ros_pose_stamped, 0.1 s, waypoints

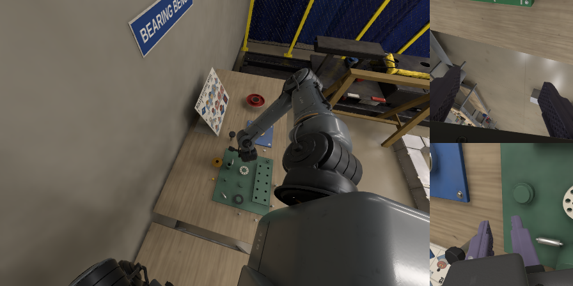R 171 -488 973, 5 -48 -88, -27 84 -47, 25. L 200 189 1239, -53 37 -76, -15 -93 -35, 94. Base. Head -66 60. Camera 187 -61 1765, 20 -45 -87, -91 -41 0
right_pose: {position: {x: 0.1709, y: -0.4882, z: 0.9733}, orientation: {x: 0.139, y: -0.959, z: 0.248, w: 0.012}}
right_gripper: {position: 0.0253}
left_pose: {position: {x: 0.2004, y: 0.1886, z: 1.2393}, orientation: {x: -0.938, y: 0.022, z: 0.288, w: 0.192}}
left_gripper: {position: 0.0940}
base: {forward: 0.0000, left: 0.0000, turn_left: 0.000}
head: {pan: -1.150, tilt: 1.052}

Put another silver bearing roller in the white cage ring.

right_pose: {position: {x: 0.1732, y: -0.4563, z: 0.9699}, orientation: {x: 0.100, y: -0.965, z: 0.242, w: -0.025}}
left_pose: {position: {x: 0.2003, y: 0.1885, z: 1.2392}, orientation: {x: -0.939, y: 0.023, z: 0.288, w: 0.188}}
base: {forward: 0.0004, left: 0.0004, turn_left: 0.000}
head: {pan: -1.149, tilt: 1.051}
